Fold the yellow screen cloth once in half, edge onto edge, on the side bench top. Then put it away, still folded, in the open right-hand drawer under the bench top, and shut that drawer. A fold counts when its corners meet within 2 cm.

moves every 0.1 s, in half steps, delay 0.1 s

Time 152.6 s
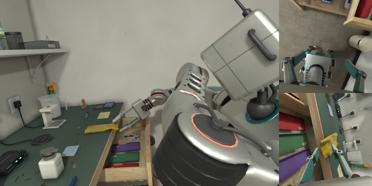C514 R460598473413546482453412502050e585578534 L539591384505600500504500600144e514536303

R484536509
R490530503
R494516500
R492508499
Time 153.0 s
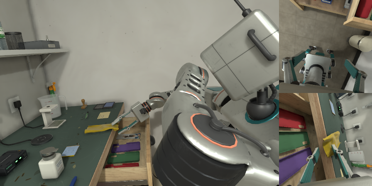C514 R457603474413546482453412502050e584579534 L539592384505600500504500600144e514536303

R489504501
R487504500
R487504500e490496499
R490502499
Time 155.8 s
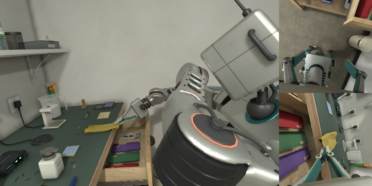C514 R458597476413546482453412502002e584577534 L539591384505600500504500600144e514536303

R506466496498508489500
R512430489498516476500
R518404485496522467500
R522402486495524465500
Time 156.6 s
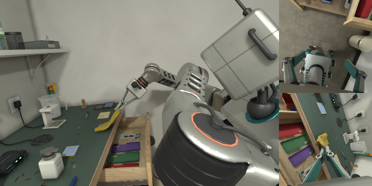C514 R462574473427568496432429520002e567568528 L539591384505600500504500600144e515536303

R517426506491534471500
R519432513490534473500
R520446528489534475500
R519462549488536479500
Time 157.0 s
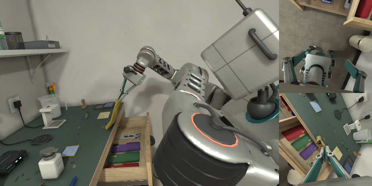C514 R465560475440580505427443538002e557555521 L539592384505600500504500600144e515536303

R518484572485536482500
R517502588484538486500
R517514599484538486500
R516518603484538486500
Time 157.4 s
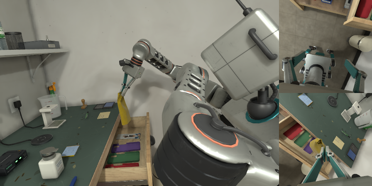C514 R469558488451587510433455559002e557549519 L539592384505600500504500600144e515536303

R515520604484538486500
R515520604483538488500
R516522603483538488500
R513524597485538489500
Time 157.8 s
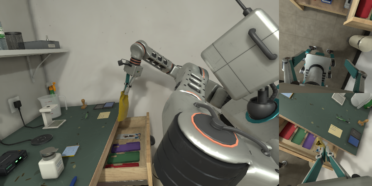C514 R471561506461592510445468577002e561550522 L539592384505600500504500600144e515536303

R510526590485538489500
R506528582484538490500
R502528575484540492500
R501530572483540494500
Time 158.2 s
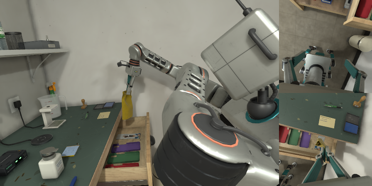C514 R473566522470595508463481591002e563551523 L539592384505600500504500600144e515536303

R501532570483540494500
R501532570483538494500
R501534566482538492500
R499538559484538492500
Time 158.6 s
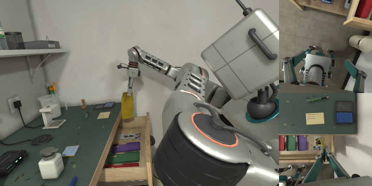C514 R473572535475597504486493599002e561552522 L539592384505600500504500600144e515536303

R498550548487530495500
R499562540494518498500
R502576526498508499500
R500578513
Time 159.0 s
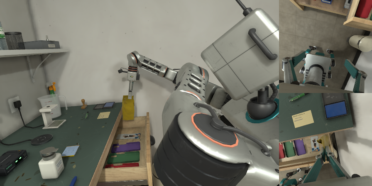C514 R473581544479598500503500600002e558554522 L539592384505600500504500600144e515536303

R501556504
hold
hold
hold
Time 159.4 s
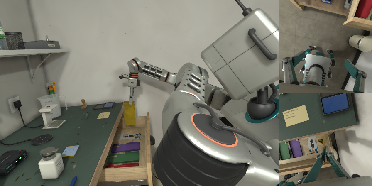C514 R473590545479598500503500600002e561560524 L539591384505600500504500600144e515536303

hold
hold
hold
hold
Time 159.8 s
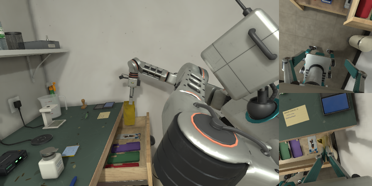C514 R473590545479598500503500600002e561560524 L539592384505600500504500600144e515536303

hold
hold
R499524478502500501500
R497548459504500499500
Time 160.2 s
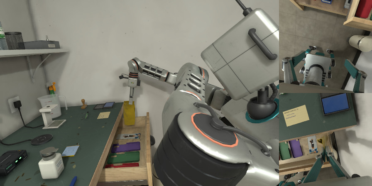C514 R473590544479598501503500600002e561560524 L539592384505600500504500600144e515536303

R497566446509500499500
R498566442506500500500
R499568436506500500500
R500570432506500500500
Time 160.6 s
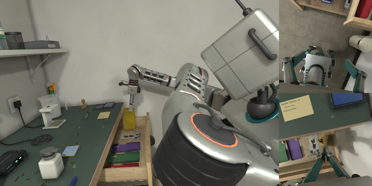C514 R472601535479598505503495600002e564566527 L539592384505600500504500600144e515536303

R497572427507500498500
R498572425506500500500
R496570425506500500500
R498572425506500500500
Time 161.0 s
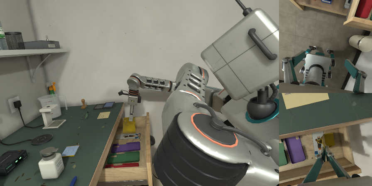C514 R472614522479597510503490599002e566572528 L539592384505600500504500600144e515536303

R497566429506500500500
R499562436
R498552442
R497548446
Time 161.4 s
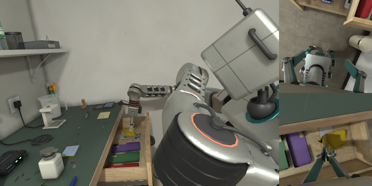C514 R472626510479597514503486599002e564576527 L539592384505600500504500600144e515536303

R497544448
R498542451
R499528466
R499514483
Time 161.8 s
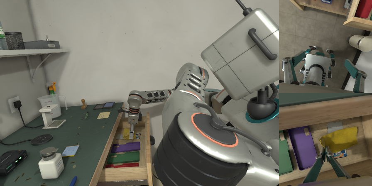C514 R471634501479597514503487599002e562580526 L539592384505600500504500600144e515536303

hold
hold
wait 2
R499500502500500500510
R501498503500500500515
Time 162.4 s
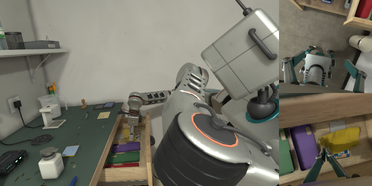C514 R471635499479597514503487599002e561581526 L539592384505600500504500600144e515536303

R501496504
R501492503500500500518
R503482499
R506470496500500500505
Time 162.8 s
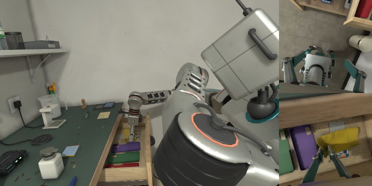C514 R471634500479597513503487599020e561580526 L539592384505600500504500600144e515536303

R513446492
R523426495
R535414516497500503500
R547416541491500508503
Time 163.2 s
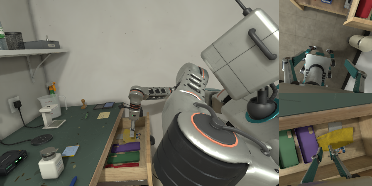C514 R474624499479597513503487599025e562577526 L539592384505600500504500600144e515536303

R559422562486500510500
R563426570483500511500
R562426572484500509500
R558430571486500510500
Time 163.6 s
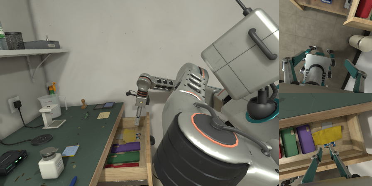C514 R484609510473596506503495600028e576574531 L539592384505600500503500600144e515536303

R540452550
R521478524
hold
R500500500500500500500
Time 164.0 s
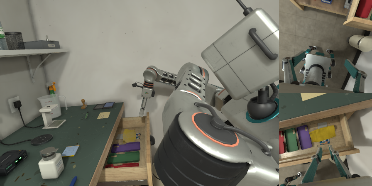C514 R491602518469595501503500600028e587572534 L539592384505600500504500600144e515536303

hold
hold
R547504499499500496481
R590512497499500491472
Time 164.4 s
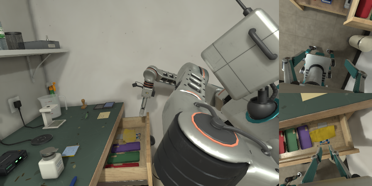C514 R491601518469595501503500600028e587572534 L539591384505600500504500600144e515536303

R607538496499500491500
R586570495500500494500
R547600497
R513606498499500502500e544508500
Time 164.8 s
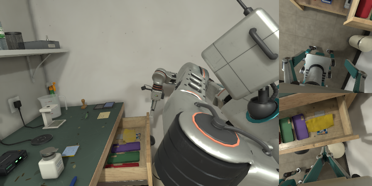C514 R508610517473596501503500600000e602572535 L539591384505600500503500600144e515536303

R477578499499500510500e517510499
R449548502501500517500
R423522503500500523500
R401512504502500530500
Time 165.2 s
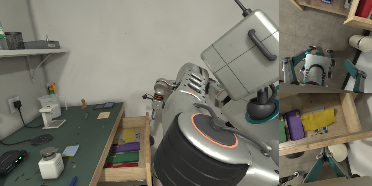C514 R504622517467594501504500600000e607574535 L539591384505600500504500600144e514536303

R386510506501500534500
R378506505502500539500
R374502504501498540500
R374500504500498542500
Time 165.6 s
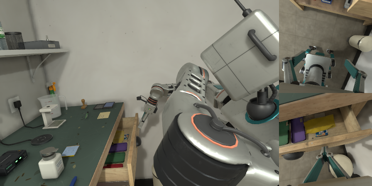C514 R484624518448585502504500600000e601575535 L539592384505600500504500600144e514536303

R374500504500500542500
R378498505503500541500
R393496504502500530500e445508494
R415496503502500520500
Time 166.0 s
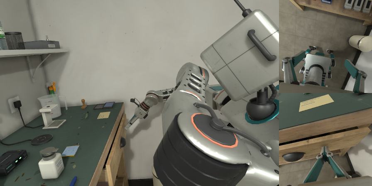C514 R461625519428570502503501600000e592577535 L539591384504600500504500600144e514536303

R434498501
R444500502502500505500
R449502502501500503500
R453502501
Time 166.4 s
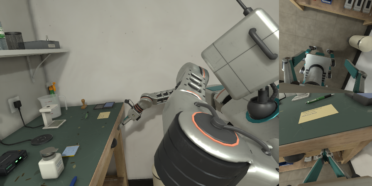C514 R449624519424565502503501600000e583578533 L539591384504600500504500600144e515536303

R468502502
hold
hold
R493500502500500500500
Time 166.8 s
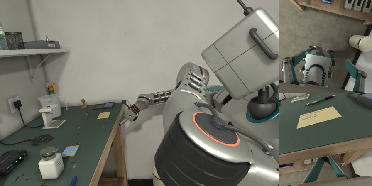C514 R445624519423564502503501600000e578579532 L539591384504600500504500600144e515536303

hold
R493502502
R499502502501500498520
R530498500
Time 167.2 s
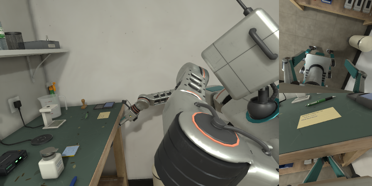C514 R445624519423563502503501600000e579579532 L539591384505600500504500600144e515536303

R565496497499500496540
R594494496499500497500
R605490496501500498519
R606494494
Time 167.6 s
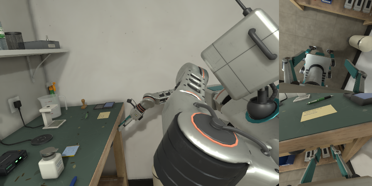C514 R456623518423564503504500600044e587578534 L539591384505600500504500600144e515536303

R599494494
R569494496498498499500
R535496497
hold
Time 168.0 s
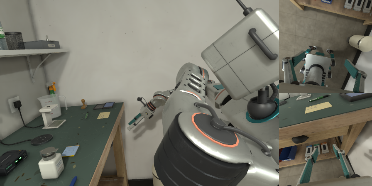C514 R471622518423564503503500600059e603574535 L539591384505600500504500600144e515536303

hold
hold
hold
hold
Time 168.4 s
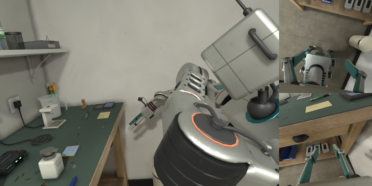C514 R472622518423564502503501600059e604574535 L539591384505600500504500600144e515536303

R500502500
hold
hold
hold
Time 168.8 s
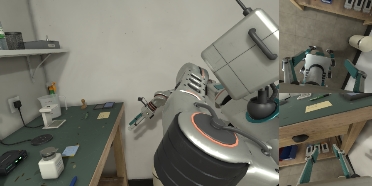C514 R472622518423564502503501600059e604574535 L539592384505600500504500600144e515536303

hold
hold
hold
hold
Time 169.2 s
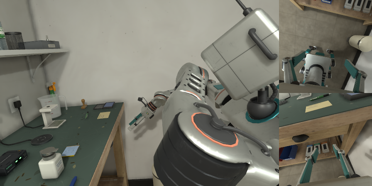C514 R472622518423564502503501600059e604574535 L539592384505600500504500600144e515536303

done
